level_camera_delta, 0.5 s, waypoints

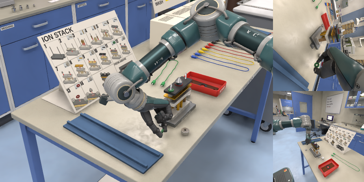R 80 592 775, 41 87 -27, 56 0 83, 5, tips 15 32 124, 16 62 125, 7 43 68, -10 40 60, -21 40 55. Base. Camera 636, 0 50 87, 100 0 0

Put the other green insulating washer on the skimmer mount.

R479490456548504570495t501506498i501495498m500500497r500501498l500500499 B500500500
